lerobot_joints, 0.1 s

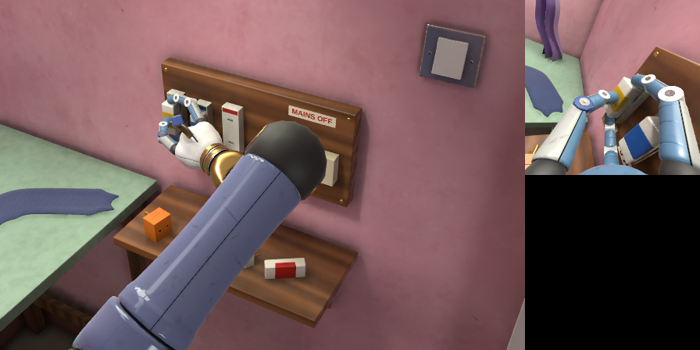R joints 22 60 40 97 100 49 -73, 651 281 1021, 43 90 0, 90 -43 1, 42, tips 0 2 143, 37 17 149, -40 17 149. Torso joints 530. Camera -210 -335 1672, 72 35 -60, 43 -90 0
{"j1.pos": 22.4, "j2.pos": 59.7, "j3.pos": 40.4, "j4.pos": 97.3, "j5.pos": 100.4, "j6.pos": 49.1, "j7.pos": -72.6, "grip.pos": 29, "thumb_x.pos": 0.0, "thumb_y.pos": 1.9, "thumb_z.pos": 142.6, "index_x.pos": 37.2, "index_y.pos": 17.4, "index_z.pos": 148.9, "middle_x.pos": -40.0, "middle_y.pos": 17.0, "middle_z.pos": 148.7, "t1.pos": 530.4}

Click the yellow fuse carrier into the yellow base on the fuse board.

{"j1.pos": 22.8, "j2.pos": 59.3, "j3.pos": 40.7, "j4.pos": 98.7, "j5.pos": 101.7, "j6.pos": 49.2, "j7.pos": -74.2, "grip.pos": 22, "thumb_x.pos": 0.0, "thumb_y.pos": 8.9, "thumb_z.pos": 137.6, "index_x.pos": 26.3, "index_y.pos": 15.7, "index_z.pos": 146.8, "middle_x.pos": -27.5, "middle_y.pos": 15.7, "middle_z.pos": 146.8, "t1.pos": 530.5}
